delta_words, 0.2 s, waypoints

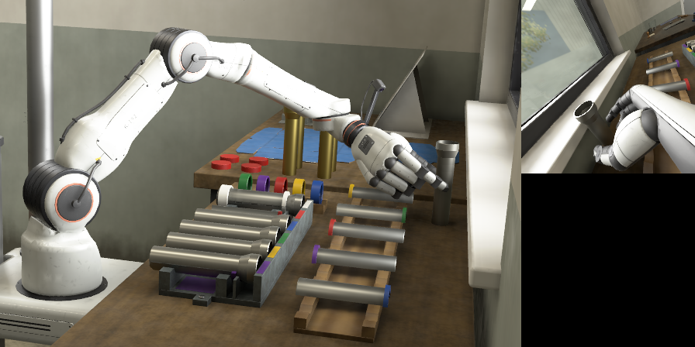R 390 409 1762, 88 47 -12, -13 0 -99, 37, tips 21 26 177, 22 107 178, 9 62 106, -14 57 94, -31 56 84. Camera 495, 1 23 97, 100 -5 0

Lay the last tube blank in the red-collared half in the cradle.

R right 3 tipaway 0 close 2t500502500i499498500m500500500r500500500l500500500
